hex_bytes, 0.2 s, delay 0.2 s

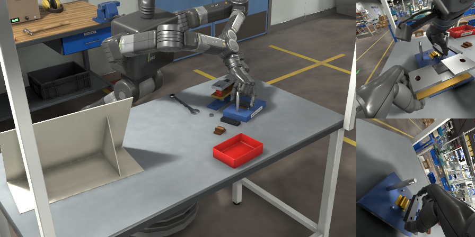R 231 851 1714, -21 93 -29, 81 0 -59, 50, tips 15 3 125, 15 91 126, 6 45 62, -10 43 56, -22 42 51. L 223 870 1911, -25 91 -33, -80 0 60, 32, tips 16 -14 124, 14 -76 125, 6 -45 63, -10 -44 56, -22 -42 51. Base. Camera 909, -2 47 88, 100 4 0

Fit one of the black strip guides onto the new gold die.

80280D82880281B7FEA26800800800800800800800800800800800800800800800800800800800800800D39800800800800800800800800800800800800800800800800800800
